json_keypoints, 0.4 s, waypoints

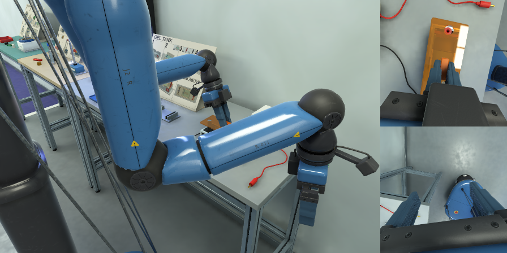R 385 -363 161, 10 -5 -99, -85 -52 -6, 94. L 512 66 108, 8 -42 -91, -98 -20 0, 13. Base. Camera -57 -587 619, 46 72 -52, 83 -55 -3
{"right": {"points": [372.8, -357.1, 280.4, 433.7, -333.3, 164.8, 336.9, -393.0, 157.7]}, "left": {"points": [501.5, 115.5, 216.2, 495.2, 62.3, 107.5, 527.9, 68.9, 107.5]}, "base": [0.0, 0.0, 0.000]}

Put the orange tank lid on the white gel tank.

{"right": {"points": [372.9, -357.3, 280.3, 433.9, -333.5, 164.7, 337.0, -393.2, 157.5]}, "left": {"points": [486.5, 111.6, 209.8, 493.2, 61.2, 100.1, 521.2, 66.9, 103.0]}, "base": [0.0, 0.1, 0.000]}
